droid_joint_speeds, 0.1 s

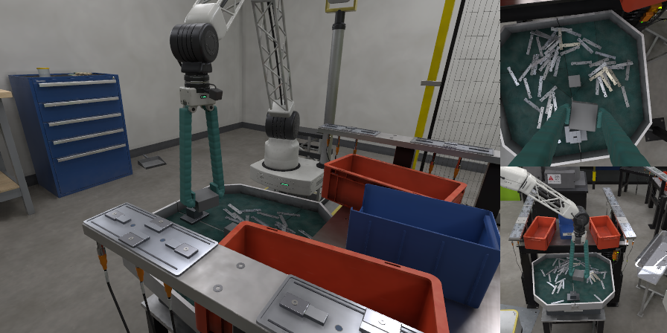R joints -13 23 106 -1 51 -63, 789 160 133, 0 0 -100, 97 -23 0, 69. Torso joints 180. Camera 1304 721 510, -75 -56 -36, -61 80 1

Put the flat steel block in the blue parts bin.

[-0.13, -0.04, -0.05, 0.00, 0.09, 0.13, 0.71, 0.000]
